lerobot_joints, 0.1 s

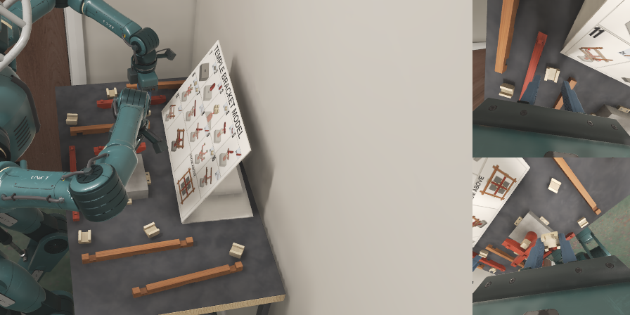R joints 123 37 -111 118 -61 77 105, 355 -110 1028, -8 5 -100, -54 -84 0, 30. L joints 87 54 -94 104 -93 84 -121, 454 252 902, 0 0 -100, 15 -99 0, 42. Torso joints 380. Base. Camera 233 -1152 2200, 24 64 -73, 96 -24 11
{"right_j1.pos": 122.6, "right_j2.pos": 36.6, "right_j3.pos": -111.1, "right_j4.pos": 117.7, "right_j5.pos": -61.5, "right_j6.pos": 76.9, "right_j7.pos": 105.3, "right_grip.pos": 27, "left_j1.pos": 87.1, "left_j2.pos": 54.1, "left_j3.pos": -94.4, "left_j4.pos": 103.9, "left_j5.pos": -93.2, "left_j6.pos": 84.0, "left_j7.pos": -121.2, "left_grip.pos": 38, "t1.pos": 379.7, "forward.pos": 0.0, "left.pos": 0.0, "turn_left.pos": 0.0}

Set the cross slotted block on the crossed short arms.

{"right_j1.pos": 122.1, "right_j2.pos": 30.7, "right_j3.pos": -107.8, "right_j4.pos": 116.7, "right_j5.pos": -59.5, "right_j6.pos": 76.8, "right_j7.pos": 101.1, "right_grip.pos": 22, "left_j1.pos": 87.2, "left_j2.pos": 54.1, "left_j3.pos": -94.3, "left_j4.pos": 103.9, "left_j5.pos": -93.1, "left_j6.pos": 84.0, "left_j7.pos": -121.2, "left_grip.pos": 38, "t1.pos": 379.3, "forward.pos": 0.0, "left.pos": 0.0, "turn_left.pos": 0.0}
